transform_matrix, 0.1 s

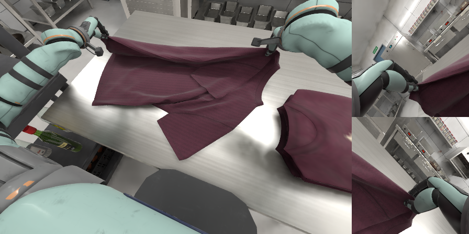R 641 -81 104, 15 0 -99, 99 0 15, 0, tips 13 37 102, 17 49 105, 5 48 105. L 557 508 121, 56 13 -82, -79 -19 -58, 0, tips 12 -33 106, 18 -43 106, 3 -39 106. Base. Head 22 52. Camera 167 30 454, 39 23 -89, 37 -93 -8
right matrix: 0.000 0.988 0.155 0.641 1.000 0.000 0.000 -0.081 0.000 0.155 -0.988 0.104; gripper: 0.000; thumb: 0.013 0.037 0.102; index: 0.017 0.049 0.105; middle: 0.005 0.048 0.105
left matrix: 0.232 -0.794 0.562 0.557 -0.973 -0.189 0.135 0.508 -0.001 -0.578 -0.816 0.121; gripper: 0.000; thumb: 0.012 -0.033 0.106; index: 0.018 -0.043 0.106; middle: 0.003 -0.039 0.106
base: 0.000 0.000 0.000
head: 0.384 0.909

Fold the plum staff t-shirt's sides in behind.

right matrix: 0.000 0.978 0.208 0.628 1.000 0.000 0.002 -0.082 0.002 0.208 -0.978 0.128; thumb: 0.017 0.063 0.086; index: 0.017 0.027 0.094; middle: 0.004 0.037 0.099
left matrix: 0.249 -0.800 0.545 0.556 -0.968 -0.207 0.139 0.509 0.002 -0.563 -0.827 0.142; thumb: 0.018 -0.072 0.083; index: 0.015 -0.017 0.091; middle: 0.005 -0.026 0.097
